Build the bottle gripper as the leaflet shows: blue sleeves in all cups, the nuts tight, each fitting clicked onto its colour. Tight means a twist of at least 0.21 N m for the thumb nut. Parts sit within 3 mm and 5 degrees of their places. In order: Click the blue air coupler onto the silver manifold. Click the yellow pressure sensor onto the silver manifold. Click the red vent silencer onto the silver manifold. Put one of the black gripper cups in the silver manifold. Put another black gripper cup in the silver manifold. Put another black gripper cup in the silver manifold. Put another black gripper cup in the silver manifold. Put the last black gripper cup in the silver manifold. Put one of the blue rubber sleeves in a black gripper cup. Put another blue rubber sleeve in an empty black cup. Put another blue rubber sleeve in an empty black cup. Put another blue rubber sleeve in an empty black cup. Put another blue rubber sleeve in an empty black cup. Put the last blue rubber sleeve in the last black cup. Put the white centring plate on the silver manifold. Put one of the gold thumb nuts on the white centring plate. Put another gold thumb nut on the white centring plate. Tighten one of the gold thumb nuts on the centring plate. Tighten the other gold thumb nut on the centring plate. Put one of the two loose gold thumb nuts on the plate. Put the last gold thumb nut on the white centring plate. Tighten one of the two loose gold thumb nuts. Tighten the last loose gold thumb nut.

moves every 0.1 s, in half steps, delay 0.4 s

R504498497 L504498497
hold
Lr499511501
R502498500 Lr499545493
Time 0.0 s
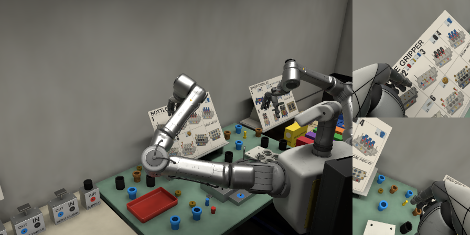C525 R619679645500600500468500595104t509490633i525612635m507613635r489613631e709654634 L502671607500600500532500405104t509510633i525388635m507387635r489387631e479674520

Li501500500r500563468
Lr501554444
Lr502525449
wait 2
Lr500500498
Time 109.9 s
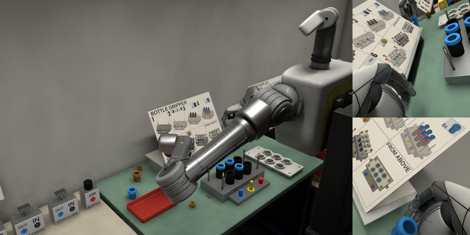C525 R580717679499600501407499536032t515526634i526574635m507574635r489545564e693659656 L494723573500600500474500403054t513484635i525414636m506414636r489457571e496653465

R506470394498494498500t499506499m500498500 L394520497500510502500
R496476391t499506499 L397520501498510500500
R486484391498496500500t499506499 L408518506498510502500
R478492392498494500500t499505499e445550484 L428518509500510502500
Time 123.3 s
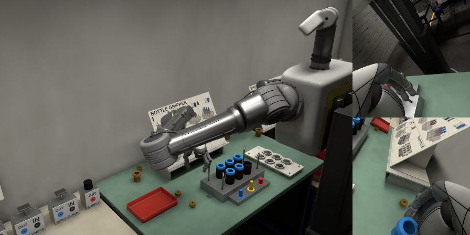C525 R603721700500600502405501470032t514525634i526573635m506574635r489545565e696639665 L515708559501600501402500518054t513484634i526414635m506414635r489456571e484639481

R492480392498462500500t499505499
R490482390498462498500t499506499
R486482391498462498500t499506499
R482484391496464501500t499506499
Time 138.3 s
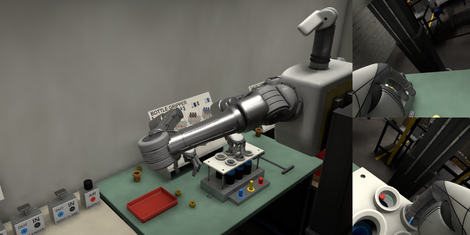C525 R570715598497600499563501422021t515527634i526564635m507565636r488546560e627653657 L508708555500600500402500517054t513484634i526414635m506414635r489456571e484638479

R504504499t500518495
Rt500519495
Rt500518495
Rt500519495
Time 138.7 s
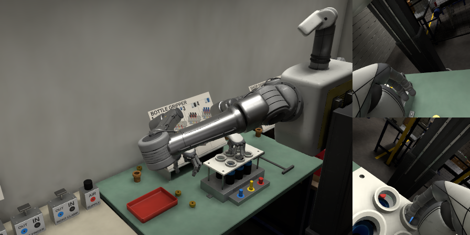C525 R569716598497600499563501422021t515527634i526564635m508564635r488546560e627653657 L508708555500600500402500517054t513484634i526414635m506414635r489456571e484638479

Rt500519495
Rt500518495
R502500502t500518495
Rt500518495
Rt500518495
R502500498t500518495
Rt500518495
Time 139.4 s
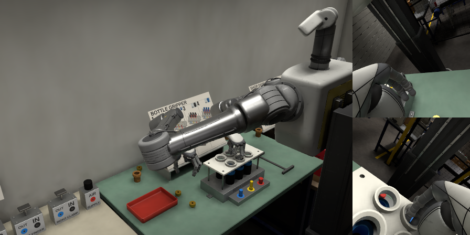C525 R569716598497600499563501422021t515527634i526564636m508564635r488546560e627653657 L508708555500600500402500518054t513484634i526414635m506414635r489456571e484638479

R503500495t500518495
R505500495t500518495
R508500497t500519495
R508500501t500519495
R507500503t500519495
R505500505t500519495
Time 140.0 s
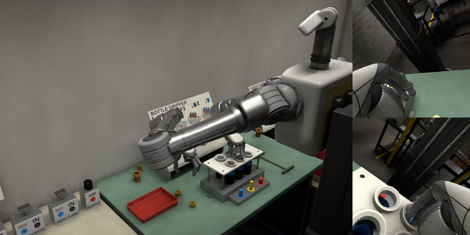C525 R569716598497600499563501422021t515527634i526563636m508564635r488546560e627653657 L508708555500600500402500518054t513484634i526414635m506414635r489456571e484638479

R503500506t500519495
R501500504t500519495i499493497
R500498498t500519495
R501498496t500519495
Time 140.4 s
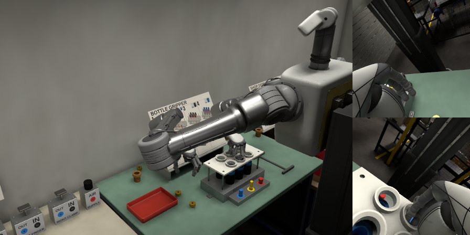C525 R570716598497600499563501422021t515527634i525563636m508564635r488546560e627653657 L508708555500600500402500517054t513484634i526414635m506414635r489456571e484638479

Rt500519495i499493498
Rt500518495
Rt500518495
Rt500518495
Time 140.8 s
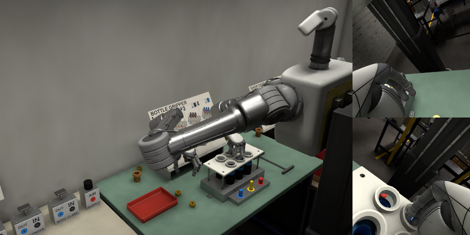C525 R570717599497600499563501422021t515527634i526564635m508564635r488546560e627654657 L508708555500600500402500518054t513484634i526414635m506414635r489456571e484638479

Rt500518496
R502496500t500518496
R500496502t500518496m498491496
R500494502t500518495
R498494498t500518495
R497496496t500518495
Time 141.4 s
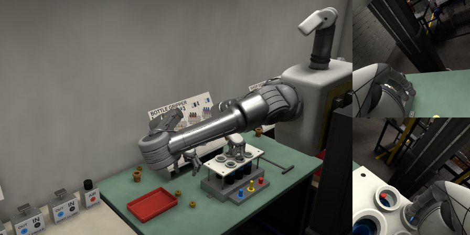C525 R570717598497600499563501422021t515527634i526564636m508564636r488546560e627654657 L508708555500600500402500518054t513484634i526414635m506414635r489456571e484638479

R499498494t500518495
R501496492t499517495
R503496493t499517495
R505496495t499518495
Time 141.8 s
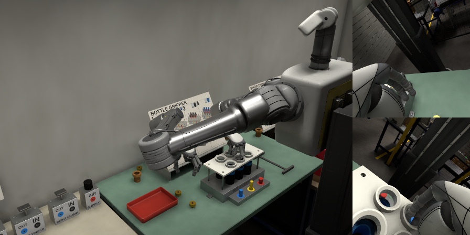C525 R570717599498600499563501422021t515528634i526564636m506565636r488546560e627654656 L508708555500600500402500518054t513484634i526414635m506414635r489456571e484638479

R508496497t499518495
R506496501t499518495
R503496506t499518495
R501498506t499518495
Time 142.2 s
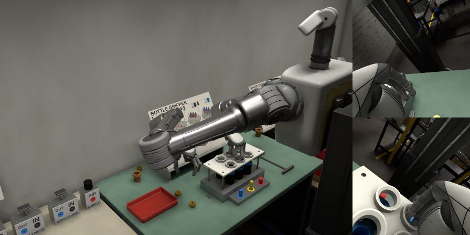C525 R570717598497600499563501422021t515527634i526564636m506565636r488546560e627654657 L508708555500600500402500518054t513484634i526414635m506414635r489456571e484638479

R499498504t499518495
R498498500t499518495
R500498498t499517495
R502498498t499517495
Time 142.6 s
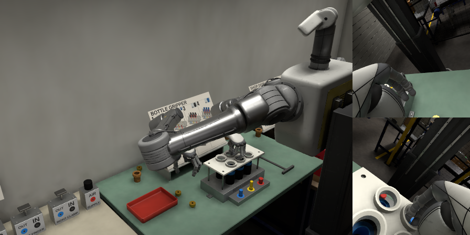C525 R570717599497600499563501422021t515527634i526564636m506565636r488546560e628654657 L508708555500600500402500517054t513484634i526414635m506414635r489456571e484638479

R502498498t499517495
Rt499518495
Rt499517495
Rt499517495
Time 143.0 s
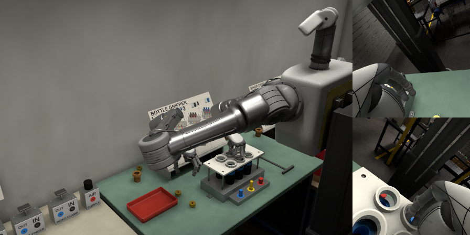C525 R570717598497600499563501422021t515527634i526565636m506565636r488546560e627654657 L508708555500600500402500518054t513484634i526414635m506414635r489456571e484638479

R502502498t499517495
R502508498t498518495
R502512498t498518495
R502512498t498518496
R502510500t498518496
R502508500t498518496
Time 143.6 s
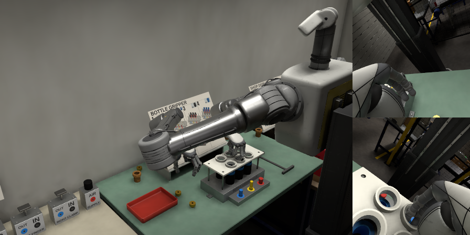C525 R570718598497600499563501422021t515527634i526564636m506565636r488546560e627654656 L508708555500600500402500518054t513484634i526414635m506414635r489456571e484638479

R502506498t498518495
Rt498518495
Rt498518495
Rt498518495
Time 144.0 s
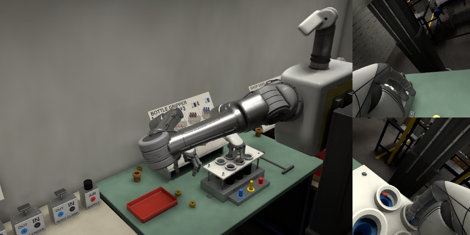C525 R570721598497600499563501422021t515527634i526564636m506565636r488546560e627656655 L508708555500600500402500518054t513484634i526414635m506414635r489456571e484638479

Rt498518495
R502498500t498518495
R500496502t498518495
Rt498517495
R498496500t498517495m500490495
R498496498t497517495
R499496496t497517495
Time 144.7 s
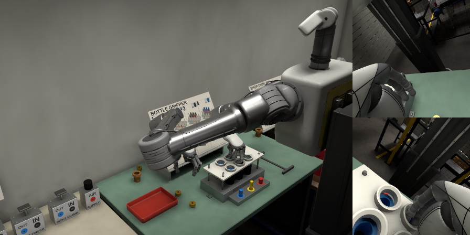C525 R570722598497600499563501422021t515528634i526564636m506565636r488546560e627656655 L508708555500600500402500518054t513484634i525414635m506414635r489456571e484638479

R501496496t497517495
R503496495t497517495
Rt497517495
R506496497t497517495
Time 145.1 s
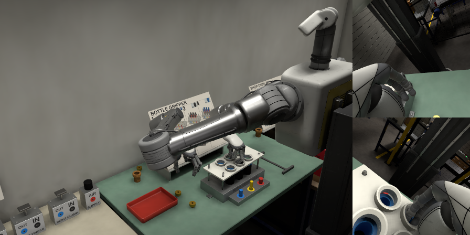C525 R570722598498600499563501422021t515528634i526565636m507565636r488546560e627656655 L508708555500600500402500518054t513484634i526414635m506414635r489456571e484638479

R506496499t497517495
R504496501t497518495
R501496504t497518495
Rt497518496
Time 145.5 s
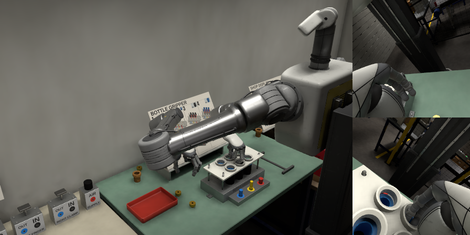C525 R570722598497600500563501422021t515527634i526564636m507565636r488546560e628656655 L508708555500600500402500518054t513484634i526414635m506414635r489456571e484638479

R500498500t497517496
Rt497517495
R502498498t497517495
Rt497517495
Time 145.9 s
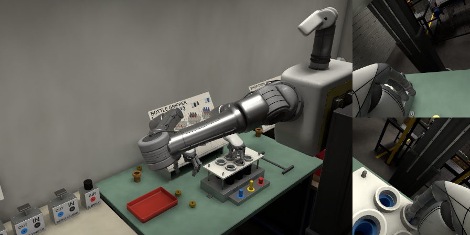C525 R570722599497600499563501422021t515528634i526565636m507565635r488546560e628656655 L508708555500600500402500517054t513484634i526414635m506414635r489456571e484638479

Rt497517495
Rt497517495
Rt497517496
R502500498t497517496
R502504498t497517496
R502506500t497518495
Rt497518495
Rt497517495
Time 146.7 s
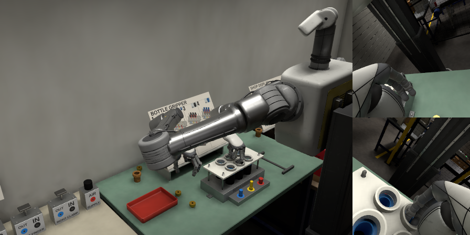C525 R570722598497600499562501422021t515527634i526564636m507565635r488546560e627656655 L508708555500600500402500518054t513484634i526414635m506414635r489456571e484638479

Rt497517495
Rt497517495
R502500498t498509498i500496499m499495498 L496496503500492500500t501496500i500503500m500503500
Rt500500501i500499500m500499500 L485492508500476498500t501495500i500505500m500504500
Rt500499500i500501500m500501500 L470494515502464498500t501495500i500505500m500504500
L459500522502462498500t501496500i500505500m500504500
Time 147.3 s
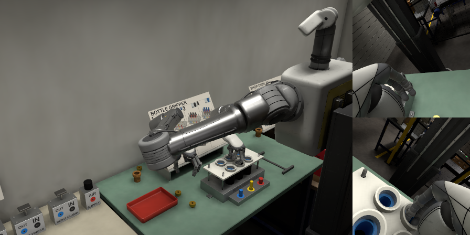C525 R570723598497600499563501422021t515528634i526564636m507565635r488546560e628657655 L508708555500600500402500517054t513484634i526414635m506414635r489456571e484638479

Rt500500499i500502500m500501500 L452508529501462496500t500497500i500502500m500501500
R502500500t500499500m500502500 L443512539501462496500t500500499
Rt499496500i500506500m500506500r500500501 L440514543502462498500t500499500i500501500m500501500
Rt499493500i500513499m500513499r500498505 L442516545502462500500t500495500i500503500m500503500r500500498
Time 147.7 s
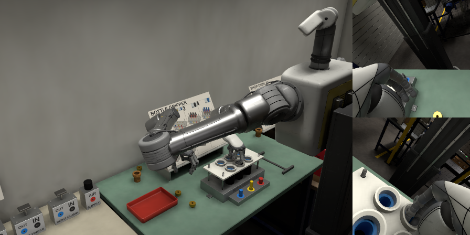C525 R570723598497600499562501422024t514525634i526565636m507566636r488546560e627657655 L503708557502600500400502498045t514480634i525419635m506418635r489456571e485637477

R504488499t499496500i500515499m499513499r501497507 L445518549502462500500t500501500i500501500m500499500r500501500
R506466499t500499500i499510499m499513500r501497507 L445518551504462499500t500501500i500499500m500501500r500500501
R520450513500502500500t500502500i500501500r500499506 L447520552504462499500e499520536
R542446538500504498500t501503500m500499501r500500504 L449520552504462499500i500499500e500518538
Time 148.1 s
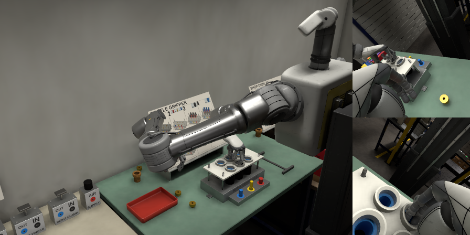C525 R569723598497600499563501422030t514523634i526568636m507569635r488546561e627657655 L490711566505600501405505470041t514478634i525421635m506419635r489456571e485640481

R561450560500506498500t501504500i500497501m500495501 L452520556504462499500
R573456572i500498500e580454547 L454520559504462499500
R580464577500506498500r500500501e587454542 L456522559504460501500
R580470577500506498500e592456535 L458522561504460501500
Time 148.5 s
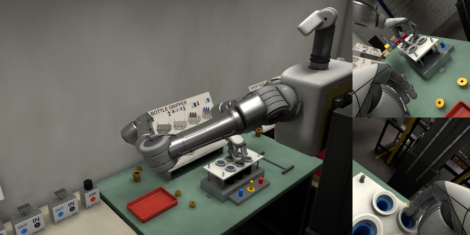C525 R572715600497600500562501421044t514521634i526580635m506583635r489543569e632652660 L478716577506600504417508445041t514478634i525421635m506421635r489456572e485645488

R580478577500506498500 L458522561504462501500
R580484579500506498500 L461522562504462501500
R583492581501506496500 L465522564504462501500
R583498581501504496500 L468522567504462501500
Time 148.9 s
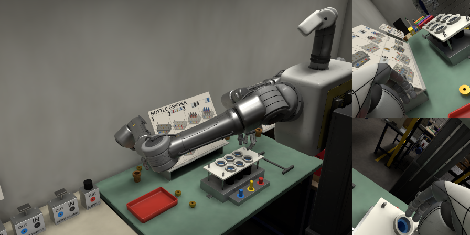C525 R587707616497600500558501419037t514524634i526577635m506578636r489543571e651642669 L467721589506599508437510423041t514478634i525421635m506421635r489456572e486649496

R582504579500504498500 L470522567505460503500
R580510577500506498500 L472524567505460503500
R571516566502506498500 L475522566505462503500e515512558
R556520552502506498500 L479522564505462503500
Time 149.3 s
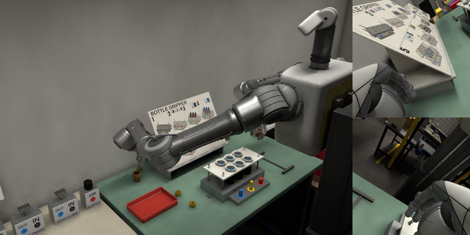C525 R604704633498600500555501416037t514524634i526577635m506577636r489543571e672634672 L458726603505599512460513409041t514478634i525421635m506421635r489456572e488654507

R535516533502504498500 L484520553505460503500
R516508512 L490520542505460503500
L496512529505470503500
L502504512
